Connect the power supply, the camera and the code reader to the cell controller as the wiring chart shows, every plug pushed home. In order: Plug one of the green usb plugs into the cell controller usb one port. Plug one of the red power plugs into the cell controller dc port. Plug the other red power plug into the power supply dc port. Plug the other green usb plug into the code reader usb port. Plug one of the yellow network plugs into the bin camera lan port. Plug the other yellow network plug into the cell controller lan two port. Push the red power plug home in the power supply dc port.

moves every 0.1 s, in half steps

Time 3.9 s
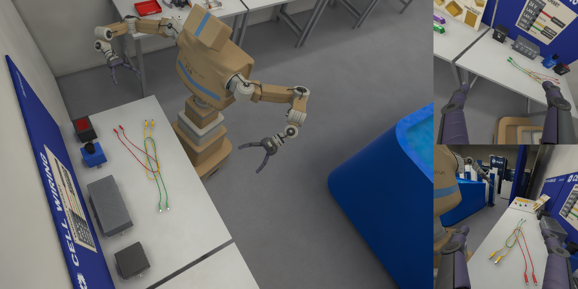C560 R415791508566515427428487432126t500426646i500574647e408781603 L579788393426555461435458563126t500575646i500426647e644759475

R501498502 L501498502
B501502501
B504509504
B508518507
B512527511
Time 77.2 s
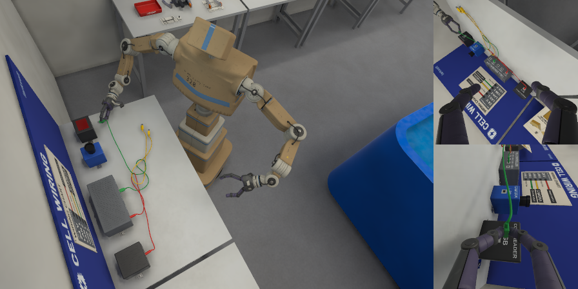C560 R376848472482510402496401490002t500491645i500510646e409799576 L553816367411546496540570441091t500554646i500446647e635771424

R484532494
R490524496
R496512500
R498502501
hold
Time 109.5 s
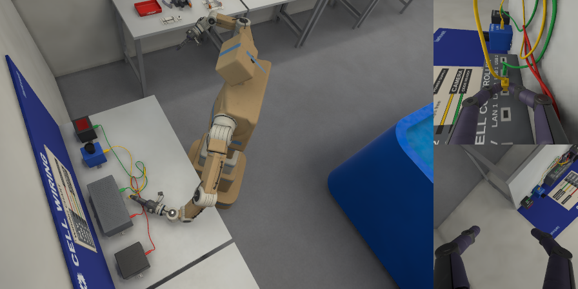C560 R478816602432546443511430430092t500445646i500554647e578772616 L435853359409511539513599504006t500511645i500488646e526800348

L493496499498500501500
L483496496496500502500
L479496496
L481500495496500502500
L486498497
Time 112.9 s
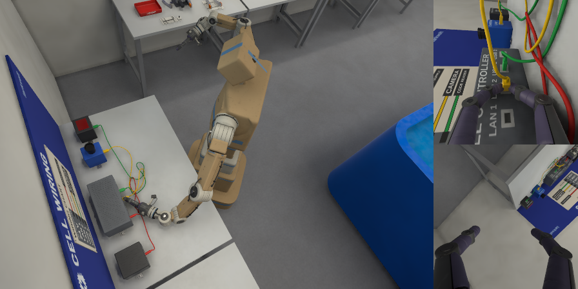C560 R479816602432546443512430430092t500445646i500554647e578772616 L427853356410511543513599502005t500512645i500490644e520807354

L476494489
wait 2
L484494492
L491494495t500472483i500537476
L494494496t500479489i500528485
L497494497t500494497i500509497
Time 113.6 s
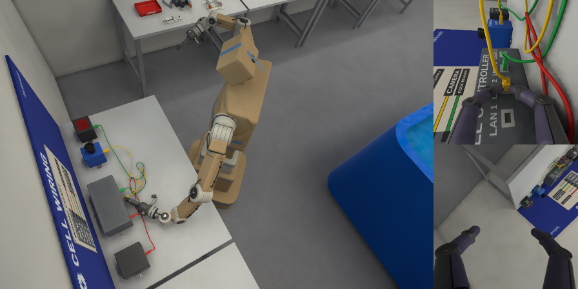C560 R478816602432546443511430430092t500445646i500554647e578772616 L427853356410511542513599501005t500512645i500490644e521805353

L498494494t500505500i500494502
L501496493t500506500i500491502
L511494491t500505500i500490502
L524492485t500506500
L537490480t500505500
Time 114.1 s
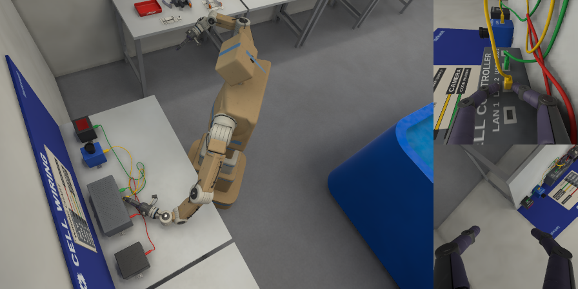C560 R478816602432546443511429430092t500445646i500554647e578772616 L428852355410510541512599502021t500519646i500481646e523804351

L542484480t500510500i500494500
L541474485t500517500i500488500
L535464490t500511500i500494500
L530460494t500519499i500486500
L528458495t500505500i500492500
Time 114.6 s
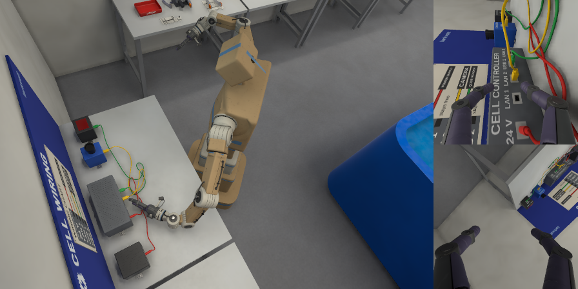C560 R478816602432546443511430430092t500445646i500554647e578772616 L438845352409510541512599502051t500538646i500470647e528795344

L528456495t500511500i500482500
L526454495t500501501i500491500
L526454495t500513500i500483500
L526458495t500505500i500494500
L521466493t500514500i500485500
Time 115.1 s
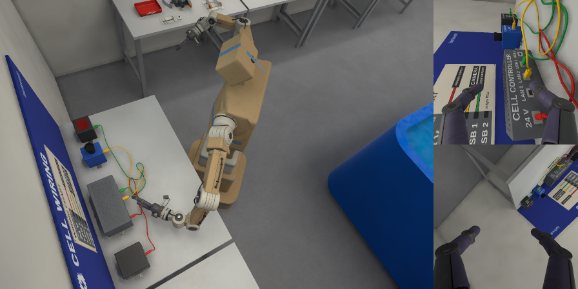C560 R478816602432546443511430430092t500445646i500554647e578772616 L444836350409511541512599502082t500550646i500451647e527781339

L517474493t500522500i500477500
L509484496i500478499
Li500487499
Lt500504499
Lt500501500
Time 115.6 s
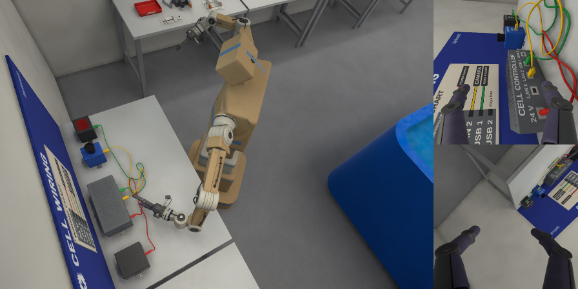C560 R478816602432546443511430430092t500445646i500554647e578772616 L446832349410510541512599502126t500574646i500426647e527778339

hold
hold
L503496501
hold
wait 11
B497502504
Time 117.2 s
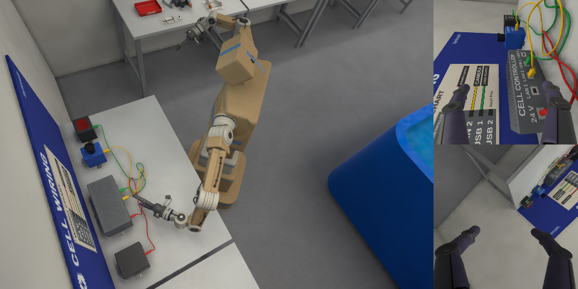C560 R478816602432546443511430430092t500445646i500554647e578772616 L446831349410510541512599502126t500574646i500426647e527778339

B489506518
L504498498 B479512536
B470517551
B464519560
B463519562
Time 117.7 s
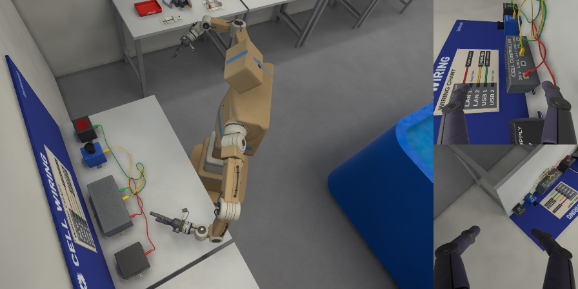C560 R472816580440546434521430432092t500445646i500554647e569772607 L474832326405510529512599503126t500574646i500426647e555778326

B466518557
B474514543
B485508525
hold
hold
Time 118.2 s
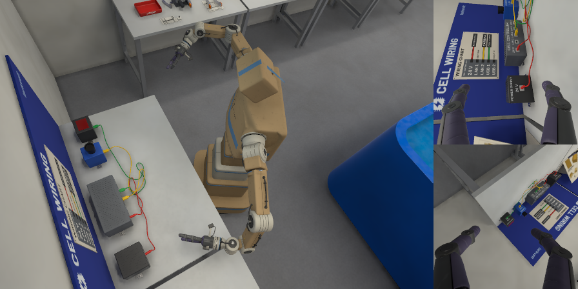C560 R468815559449546427529430435092t500445646i500554647e560772598 L503831307402510517511599505126t500574646i500426647e583778317

hold
hold
hold
hold
hold
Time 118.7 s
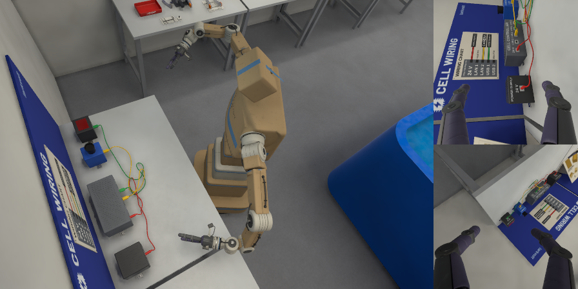C560 R468816559449546427529430435092t500445646i500554647e561772598 L502831307402510517511599505126t500574646i500426647e583778317

L498496501t500499500i500501500
L481496495494496496500t500497501i500505502
L459496491487492490500t500491503i500514504
L429494486478490483500t500490500i500509500
L407494485469488478500t500495501i500506502
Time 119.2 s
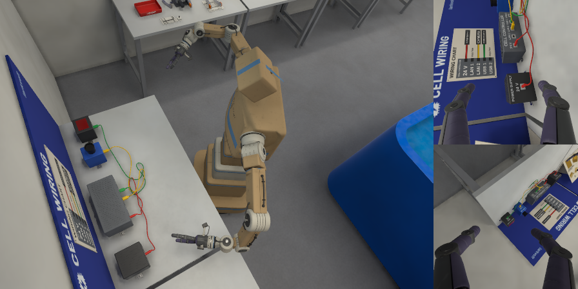C560 R468816559449546427529430435092t500445646i500554647e561772598 L493831305402517511517599497112t500566648i500437649e577772316

L401494486462488472500t500487502i500520502
L406496488460492467500t500496498i500503497
L418496491457498464500t500495497i500501496
L431496496456502462500t500497497i500499496
L447494498457506464500t500493499i500508498e455448511
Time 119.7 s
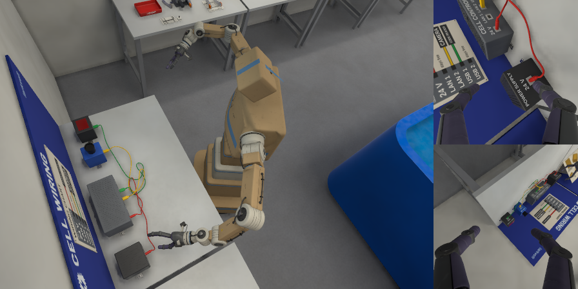C560 R468816559449546427529430435092t500445646i500554647e561772599 L470832302410543495542583464095t500557646i500444647e567758316

L460494497457508464500t500491500i500511500
L472494496457512464500t500490500i500512495
L483494496459514465500t500492499i500513490
L495494493462516466500t500495497i500514485
L505492491460516467500t500495495i500511489
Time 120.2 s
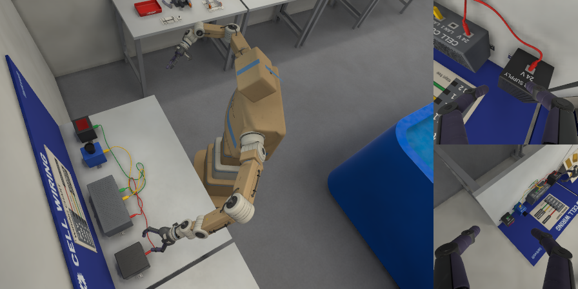C560 R468816559449546427529430435092t500445646i500554647e561772599 L463832301425565484556548432061t500543645i500465637e553745322

L516494487460518467500t500494492i500510494
L520498485462518466500t500488487i500510498
L522504484465518469500t500489489i500506499e450470536
L522514486471516473500t500492494i500505500
L514530487479512481500t500496498i500504500
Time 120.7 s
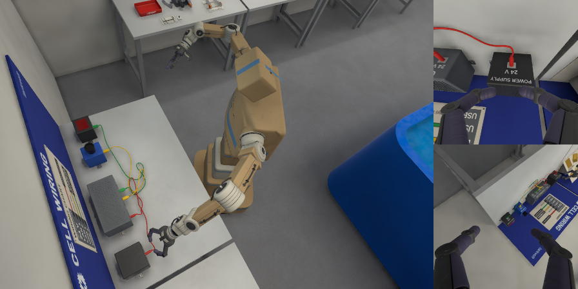C560 R468816560449546427529430435092t500445646i500554647e561772599 L468834297441576472551508414035t500529630i500477631e542736330

L505544487486506488500t500496500
L499552487t500496500
L495550489497500499500t500495500
L497540493t500493498i500507497
L497528499t500496500i500501500
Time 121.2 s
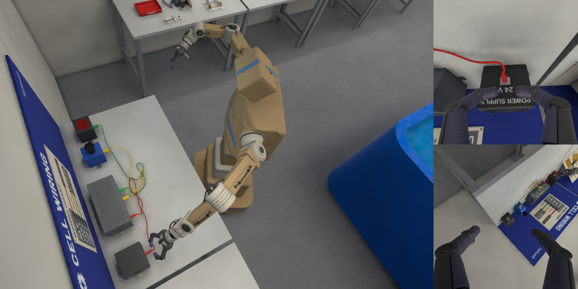C560 R468816559449546427529430435092t500445646i500554647e561772599 L467846294445577468549499413023t500522630i500482630e536746330

L499512503t500498499i500506498
Lt500500501i500497501
hold
hold
L502498499
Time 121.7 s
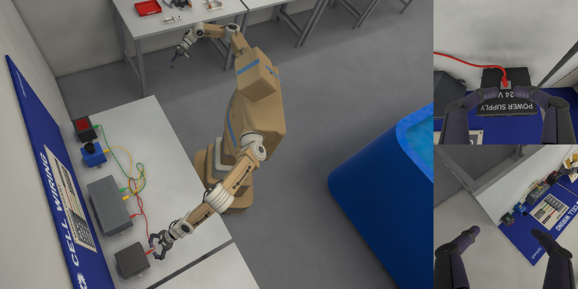C560 R468816560449546427529430435092t500445646i500554647e561772599 L467848294444577468549499413021t500520630i500481630e535747330

hold
L499502498
L492510497
L485516495e495530498
L489510494e515532483
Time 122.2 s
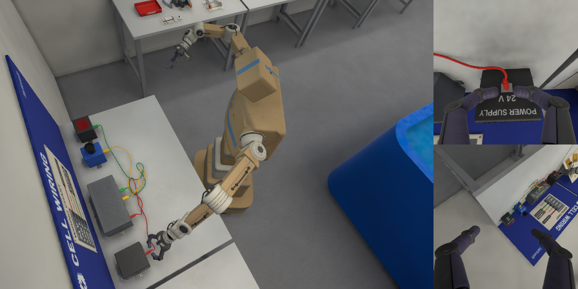C560 R468816560449546427529430435092t500445646i500554647e561772599 L464851293445577468549499413022t500520630i500481630e534751330

L498502494e517520484
hold
hold
hold
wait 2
L504498500
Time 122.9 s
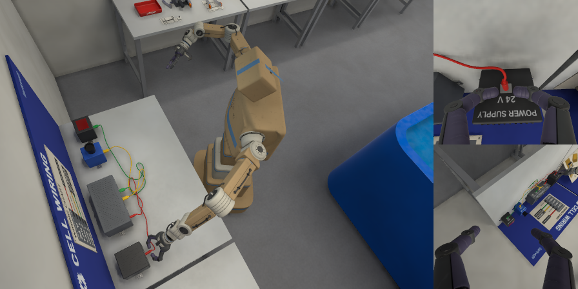C560 R468816559449546427529430435092t500445646i500554647e561772599 L464851293444577468549499413022t500520630i500481630e537753328

L506498500
hold
L502496499
hold
hold
L503496501
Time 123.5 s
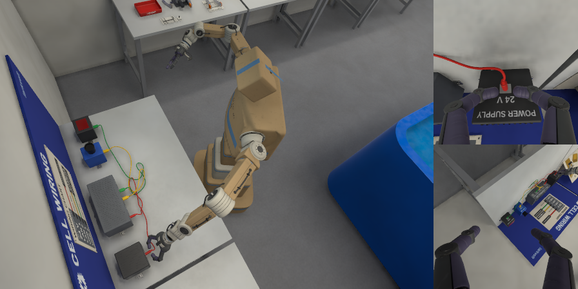C560 R468816560449546427529430435092t500445646i500554647e561772599 L465851293444577468549499413022t500520630i500481630e537753328

R504504498e495512498 Le498502501
R504512498e495522498 Le502504499
R503520501e495532498 L502496499e506506500
R503526501e495536498 L502494499e508508499
R502528499e495540498 Le508508499
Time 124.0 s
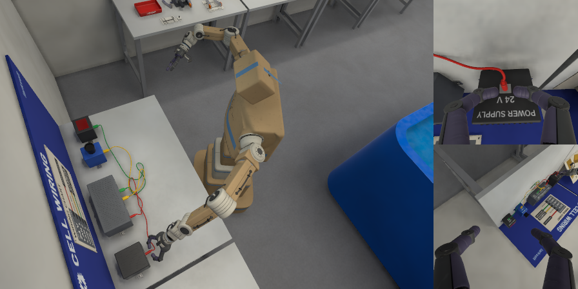C560 R468821559449546427529429435092t500445646i500554647e561777598 L465851293444577468549499413022t500520630i500481630e539754327

R504534498e495542498 Le509510501
R503538501e496546500 Le509512501
R503540501e496548500 Le511514500
R503540501e496548500 Le512514502
R504538498e496548500 Le510514502
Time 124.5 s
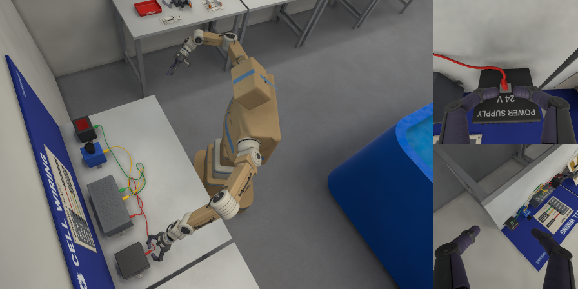C560 R468831560449546427529430435092t500445646i500554647e560788598 L465851293444577468549499413022t500520630i500481630e543757327

R504536498e496546500 Le508514503
R502532499e495540498 Le506514504
R502530499e495538498 L502498499e504514505
R502524499e496532500 L502500499e502512504
R504514500e497524499 Le501510502
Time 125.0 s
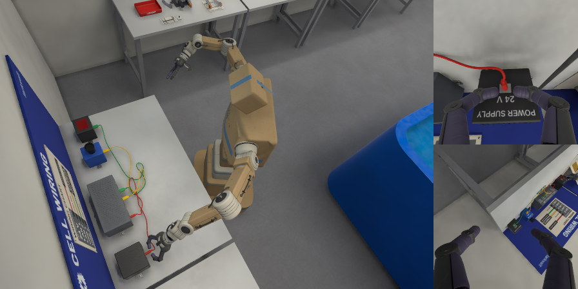C560 R468840559449546427529430435092t500445646i500554647e560798598 L465851292444577468549499413022t500520630i500481630e545760327

R504506500e497514499
Re495510498
R502500499
hold
hold
hold
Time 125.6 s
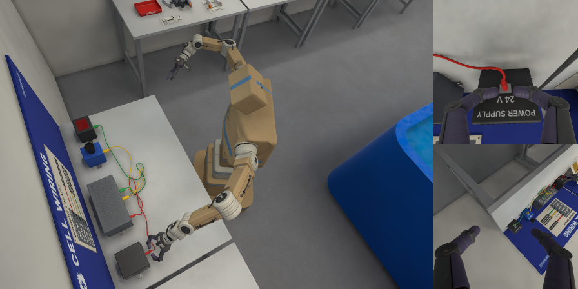C560 R468841560449546427529430435092t500445646i500554647e560800598 L465851292444577468549499413022t500520630i500481630e546760327

L500504500
L495510498
L492514497
L491514495
L492510497
